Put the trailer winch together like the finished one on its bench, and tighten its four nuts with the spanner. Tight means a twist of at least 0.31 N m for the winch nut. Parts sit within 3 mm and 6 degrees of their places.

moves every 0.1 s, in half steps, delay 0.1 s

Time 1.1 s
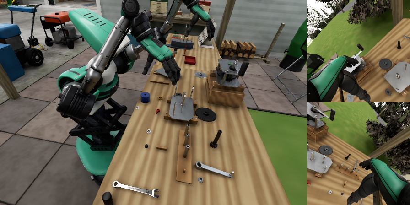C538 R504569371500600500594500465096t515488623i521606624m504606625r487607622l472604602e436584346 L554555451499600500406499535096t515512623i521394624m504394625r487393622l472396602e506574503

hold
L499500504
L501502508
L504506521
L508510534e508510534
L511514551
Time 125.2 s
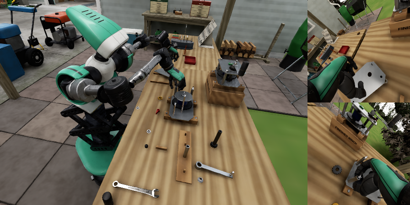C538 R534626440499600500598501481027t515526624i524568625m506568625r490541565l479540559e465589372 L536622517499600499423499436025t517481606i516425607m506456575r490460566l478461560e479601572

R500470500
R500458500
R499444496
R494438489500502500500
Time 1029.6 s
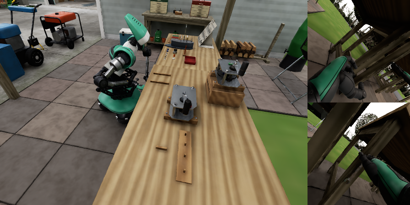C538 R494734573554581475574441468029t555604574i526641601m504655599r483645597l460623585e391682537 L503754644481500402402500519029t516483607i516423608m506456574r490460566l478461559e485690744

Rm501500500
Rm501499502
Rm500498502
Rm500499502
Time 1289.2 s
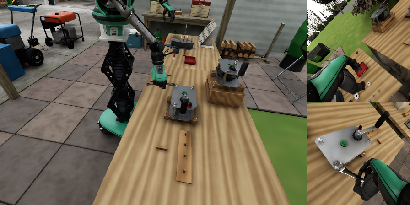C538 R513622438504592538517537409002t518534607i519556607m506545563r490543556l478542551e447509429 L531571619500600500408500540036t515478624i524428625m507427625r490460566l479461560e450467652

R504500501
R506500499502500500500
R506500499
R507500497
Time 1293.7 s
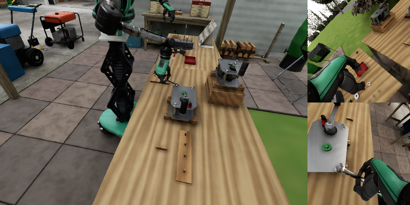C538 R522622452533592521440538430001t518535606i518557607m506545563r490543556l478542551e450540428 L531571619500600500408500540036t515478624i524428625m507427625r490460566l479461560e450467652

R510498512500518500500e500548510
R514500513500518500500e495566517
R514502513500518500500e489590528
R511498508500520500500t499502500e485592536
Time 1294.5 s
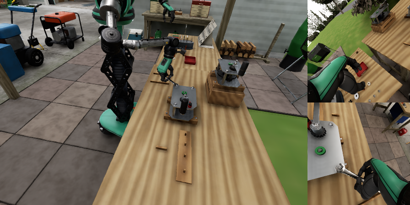C538 R526622455538592512423538449000t518539604i518557608m506544564r490543557l479541552e448568439 L531571619500600500408500540036t515478624i524428625m507427625r490460566l479461560e450467652

Rm500500501l500500501
hold
hold
hold
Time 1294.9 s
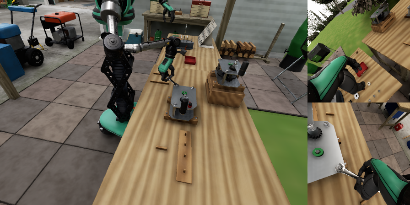C538 R526622456538592510420538453000t518539604i519557608m506544565r490543558l478541553e448571442 L531571619500600500408500540036t515478624i524428625m507427625r490460566l479461560e450467652

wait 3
R504500503
R504500503500498502500r500499500
R506500503499496506500t500499501i500497498m500500502r500499501l501500501
R508500503500494510500t500498502i500499499m500500506r500498504l500500502
R508500503499494514500t500497502i500501499m500500504r500499504l501497504
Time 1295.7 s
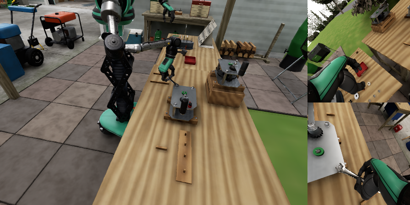C538 R527622456536593510420536452000t518539604i518558608m506544566r490542559l479541553e449571442 L531571619500600500408500540036t515478624i524428625m507427625r490460566l479461560e450467652

R508500503499494516500t500496502i500501500
R507500505499494514500i500500499m500500502r500500502l500499503e530492501
R507498505501494514500r500500502l500500502e532480492
R506498503501496514500m500500502r500500502e535472488
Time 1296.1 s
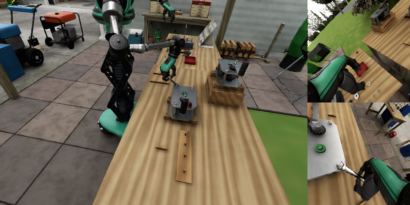C538 R527622457526596511419528449003t518535606i518562609m506544571r490541563l479539558e455571443 L531571619500600500408500540036t515478624i524428625m507427625r490460566l479461560e450467652

R506500503499496516500m500500502r500500502l500500501e534472490
R507500505499496514500m500500502l500501501e536470492
R507500505501496514500t500499500e536470494
R506500503501496514500i501496498m500500501e534470494
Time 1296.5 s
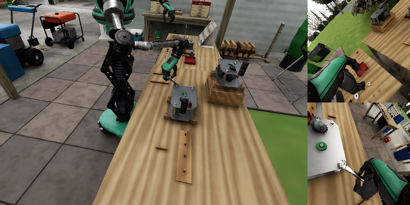C538 R528622457514598512418518447004t518534607i518563609m506544573r490541565l479539559e463564441 L531571619500600500408500540036t515478624i524428625m507427625r490460566l479461560e450467652

R506500503501496516500e533472496
R504500503499496516500i501495498e535474500
R504498501499496514500e530474501
R504498501i500495498
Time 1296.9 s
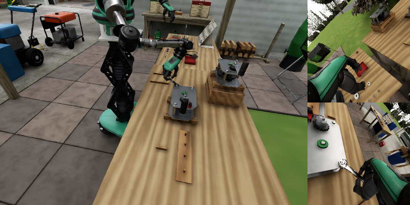C538 R528622458505599511417510445005t518533607i518563608m506544574r490541566l479539559e468560440 L531571619500600500408500540036t515478624i524428625m507427625r490460566l479461560e450467652

Ri500494497
hold
Ri501494497
Ri501494497
hold
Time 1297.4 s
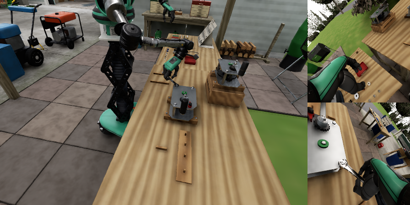C538 R528622457502599512417509444004t518533607i518562608m506544574r490541566l479539559e470558440 L531571619500600500408500540036t515478624i524428625m507427625r490460566l479461560e450467652

hold
hold
Ri501494497
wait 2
R504500503
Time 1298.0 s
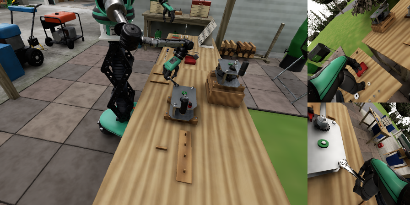C538 R528622457502599512417509444004t518533607i518561608m506544574r490541566l479539559e470558440 L531571619500600500408500540036t515478624i524428625m507427625r490460566l479461560e450467652

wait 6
R504500503
hold
hold
Ri501495497
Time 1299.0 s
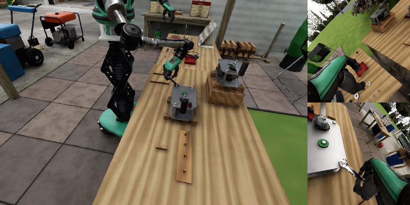C538 R528622458502599512417509444004t518533607i518561608m506544574r490541566l479539559e470558441 L531571619500600500408500540036t515478624i524428625m507427625r490460566l479461560e450467652

Lt500501500i500498500m500501500
Lt500508502i498490502m499509496
Lt500520502i495478502m498521479
Lt500528499i493472498m499527461
Lt501524497i494479496m501517457
Ri501496498 Lm501506473
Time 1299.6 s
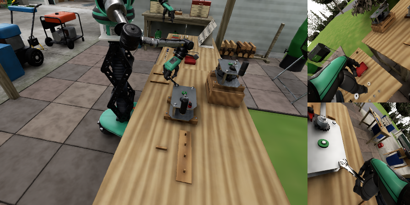C538 R528622458502599512417509444004t518533607i518561608m506544574r490541566l479539559e470558441 L531571619500600500408500540055t515498626i519405627m505450602r490460566l479461560e450467652

Lm501502491
Lt500502499m500500497
R504500501
L504500503496500497500t499496501i499505501
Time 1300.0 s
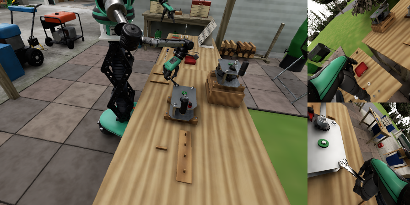C538 R528622458502599512417509444004t518533607i518561608m506544574r490541566l479539559e471558441 L531571619500600500408500540071t515511623i516395624m506457575r490460566l479461560e450467652

L511498504493498495500t500490501i500511501
L517496505489496492500t500485501i500512501
L521496508487494492500t500487500i500513500
Ri500495498 L521496508485494491500t500488500i500513500
